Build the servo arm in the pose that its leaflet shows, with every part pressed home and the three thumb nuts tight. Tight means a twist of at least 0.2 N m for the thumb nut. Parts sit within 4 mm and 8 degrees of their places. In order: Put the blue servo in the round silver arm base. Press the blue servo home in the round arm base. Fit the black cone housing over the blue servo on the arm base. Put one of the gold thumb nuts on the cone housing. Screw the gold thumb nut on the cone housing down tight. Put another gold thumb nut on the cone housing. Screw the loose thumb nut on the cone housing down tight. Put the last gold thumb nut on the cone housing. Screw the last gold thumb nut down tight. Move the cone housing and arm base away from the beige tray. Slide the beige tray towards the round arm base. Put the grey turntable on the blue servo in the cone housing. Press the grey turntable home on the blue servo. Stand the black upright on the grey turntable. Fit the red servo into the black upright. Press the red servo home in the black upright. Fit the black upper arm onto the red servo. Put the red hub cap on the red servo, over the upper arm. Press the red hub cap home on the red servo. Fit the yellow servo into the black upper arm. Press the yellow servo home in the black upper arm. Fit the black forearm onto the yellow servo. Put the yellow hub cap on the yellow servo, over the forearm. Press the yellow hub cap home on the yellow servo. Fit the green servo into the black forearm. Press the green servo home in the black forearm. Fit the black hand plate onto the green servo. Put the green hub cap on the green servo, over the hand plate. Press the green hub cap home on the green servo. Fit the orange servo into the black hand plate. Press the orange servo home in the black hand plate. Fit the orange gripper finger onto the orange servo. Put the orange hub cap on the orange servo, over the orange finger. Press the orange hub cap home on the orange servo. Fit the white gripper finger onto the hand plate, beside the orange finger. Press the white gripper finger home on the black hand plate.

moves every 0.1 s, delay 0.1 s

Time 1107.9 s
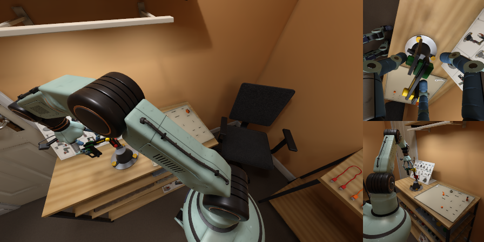C547 R383624325507600505468497595068t500458647i536521646m464521646e458538296 E452548

R498499504497500499500
R498499504498500499500
R499500503498500499500
R499500502
R499500502499500499500t500501500
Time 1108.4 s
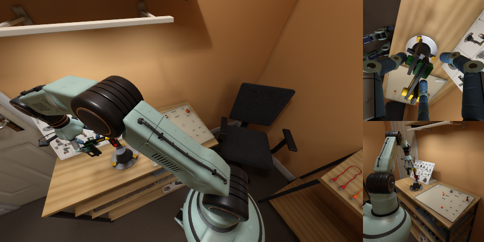C547 R382623327509600501468502595068t500458647i536521646m464521646e456541298 E452548

R499500503499500499500
R499500503498500500500
R499500503498500500500
R499500502499500499500
R499500501499500499500t500502500
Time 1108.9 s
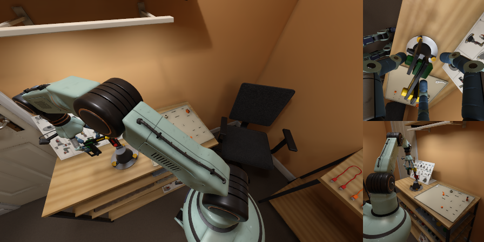C547 R382623328510599498468505595068t500457647i536521646m464521646e455543300 E452548

hold
R500500501t500503500
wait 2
Rt500501499i496498500m504498500
hold
Ri496498500m504498500
